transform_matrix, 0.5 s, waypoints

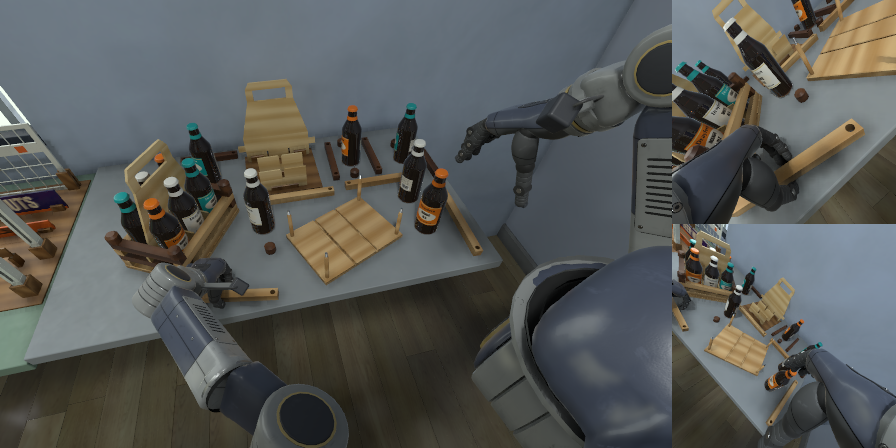R 331 -428 340, 0 0 -100, 100 0 0, 96, tips 15 -12 123, 21 106 124, 4 106 125, -13 107 122, -28 104 102. L 546 8 15, 0 0 -100, -90 43 0, 31, tips 15 -23 125, 24 -68 126, 6 -69 125, -10 -40 66, -21 -39 60. Base. Head -28 48. Camera 102 -40 664, 58 -31 -75, -47 -88 0
right matrix: 0.001 1.000 -0.003 0.331 1.000 -0.001 0.003 -0.428 0.003 -0.003 -1.000 0.340; gripper: 0.096; thumb: 0.015 -0.012 0.123; index: 0.021 0.106 0.124; middle: 0.004 0.106 0.125; ring: -0.013 0.107 0.122; little: -0.028 0.104 0.102
left matrix: -0.434 -0.901 0.003 0.546 -0.901 0.434 0.003 0.008 -0.004 -0.001 -1.000 0.015; gripper: 0.031; thumb: 0.015 -0.023 0.125; index: 0.024 -0.068 0.126; middle: 0.006 -0.069 0.125; ring: -0.010 -0.040 0.066; little: -0.021 -0.039 0.060
base: 0.000 0.000 0.000
head: -0.492 0.843

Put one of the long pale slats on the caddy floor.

right matrix: 0.001 1.000 -0.002 0.331 1.000 -0.001 0.002 -0.428 0.002 -0.002 -1.000 0.340
left gripper: 0.012; thumb: 0.015 -0.032 0.125; index: 0.024 -0.056 0.126; middle: 0.006 -0.059 0.125; little: -0.021 -0.039 0.059
